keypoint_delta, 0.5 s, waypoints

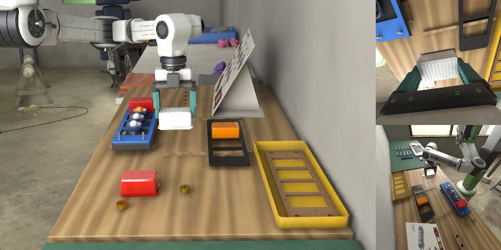R -44 377 1122, 0 100 -5, 100 0 -2, 85. Base. Camera 533, -1 35 94, 100 3 0

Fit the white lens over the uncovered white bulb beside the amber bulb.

R405500668509498488490499488 B500500500
